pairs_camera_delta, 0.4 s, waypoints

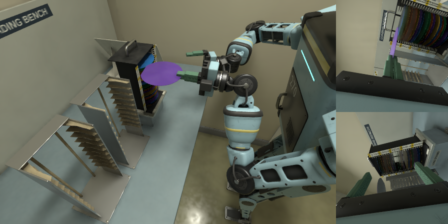R 96 -215 789, -100 8 -1, 5 68 73, 110. L 43 -128 583, -95 -20 25, 4 68 73, 0. Base. Camera 694, -4 -68 -73

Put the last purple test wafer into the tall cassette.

R: position x=+1 y=+0 z=+0 | L: position x=+10 y=-59 z=+54 rotation rx=+0.0 ry=+0.0 rz=+0.1 | base forward=+0 left=+0 turn_left=+0.0
